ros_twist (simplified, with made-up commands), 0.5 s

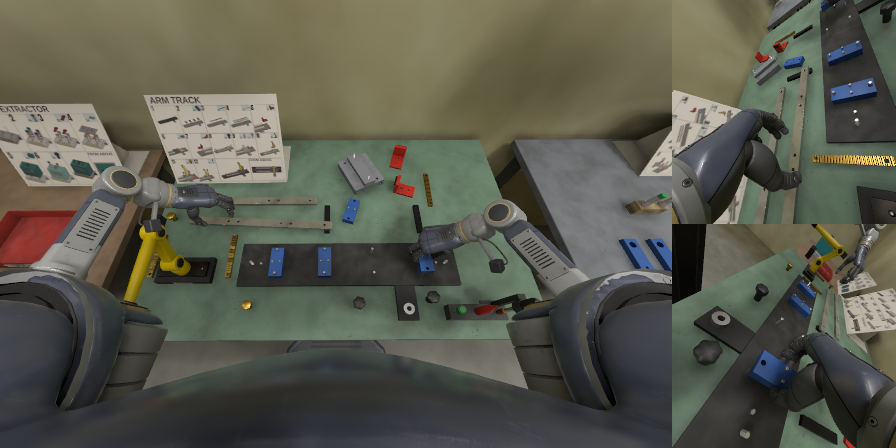R 345 -263 72, 0 1 -100, -2 100 1, 35, tips 15 21 124, 24 71 125, 6 71 125, -11 42 56, -22 42 51. L 444 350 133, 0 0 -100, -49 87 0, 62, tips 15 -8 124, 24 -85 125, 7 -85 125, -10 -40 66, -21 -39 59. Base. Head 0 62. Camera 98 0 746, 47 0 -88, 0 -100 0

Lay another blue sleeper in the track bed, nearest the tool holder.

right_twist: {linear: {x: -0.002, y: -0.002, z: -0.013}, angular: {x: 0.00, y: 0.00, z: 0.00}}
right_gripper: {position: 0.020}
right_thumb: {thumb_x: 0.000, thumb_y: 0.000, thumb_z: 0.000}
right_index: {index_x: 0.000, index_y: 0.000, index_z: 0.000}
right_middle: {middle_x: 0.000, middle_y: 0.000, middle_z: 0.000}
right_ring: {ring_x: 0.000, ring_y: 0.000, ring_z: 0.000}
right_little: {little_x: 0.000, little_y: 0.000, little_z: 0.000}
left_twist: {linear: {x: 0.000, y: 0.000, z: 0.000}, angular: {x: 0.00, y: 0.00, z: 0.00}}
left_gripper: {position: 0.062}
left_thumb: {thumb_x: 0.000, thumb_y: 0.000, thumb_z: 0.000}
left_index: {index_x: 0.000, index_y: 0.000, index_z: 0.000}
left_middle: {middle_x: 0.000, middle_y: 0.000, middle_z: 0.000}
left_ring: {ring_x: 0.000, ring_y: 0.000, ring_z: 0.000}
left_little: {little_x: 0.000, little_y: 0.000, little_z: 0.000}
cmd_vel: {linear: {x: 0.000, y: 0.000}, angular: {z: 0.000}}
head: {pan: 0.00, tilt: 0.00}
